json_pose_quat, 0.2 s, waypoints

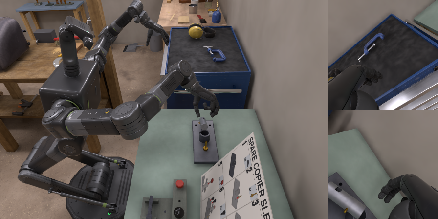R 628 -98 968, 1 -31 -95, 100 9 -1, 41, tips 15 19 124, 24 75 125, 6 75 125, -9 40 65, -21 38 59. L 393 430 1058, 0 0 -100, -100 0 0, 96, tips 15 12 123, 21 -106 124, 4 -106 125, -13 -107 122, -28 -104 102. Base. Camera 520 -846 1617, -7 77 -64, 100 4 -6
{"right": {"position": [0.628, -0.098, 0.968], "rotation": [0.111, 0.666, 0.729, -0.111], "gripper": 0.041, "thumb": [0.015, 0.019, 0.124], "index": [0.024, 0.075, 0.125], "middle": [0.006, 0.075, 0.125], "ring": [-0.009, 0.040, 0.065], "little": [-0.021, 0.038, 0.059]}, "left": {"position": [0.393, 0.430, 1.058], "rotation": [0.001, 0.707, -0.707, 0.000], "gripper": 0.096, "thumb": [0.015, 0.012, 0.123], "index": [0.021, -0.106, 0.124], "middle": [0.004, -0.106, 0.125], "ring": [-0.013, -0.107, 0.122], "little": [-0.028, -0.104, 0.102]}, "base": [0.000, 0.000, 0.000]}

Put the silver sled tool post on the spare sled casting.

{"right": {"position": [0.627, -0.084, 0.956], "rotation": [0.168, 0.665, 0.708, -0.169], "gripper": 0.046, "thumb": [0.015, 0.017, 0.124], "index": [0.023, 0.077, 0.126], "middle": [0.006, 0.078, 0.126], "ring": [-0.010, 0.040, 0.065], "little": [-0.021, 0.039, 0.059]}}
